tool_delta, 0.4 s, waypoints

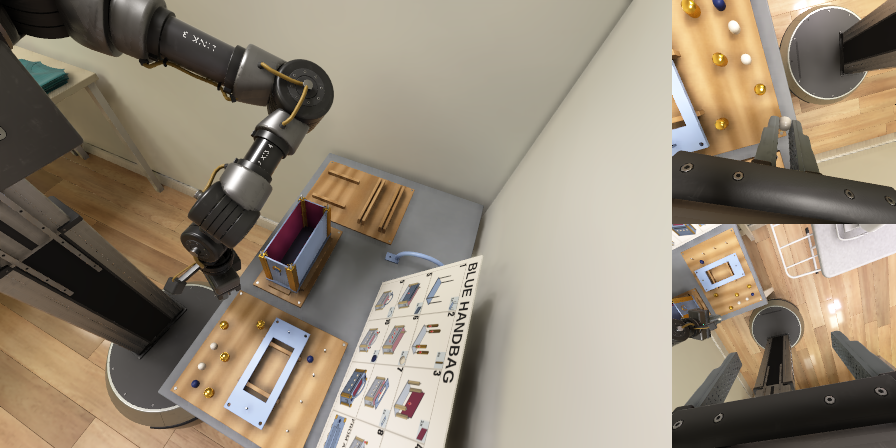R -399 219 3, 0 100 0, -53 0 -85, 110. L -244 653 271, -18 98 -10, -60 -3 80, 14. Camera 735, 2 82 57, 100 -2 0

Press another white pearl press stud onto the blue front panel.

R499500500500500500500 L490549471507556410486
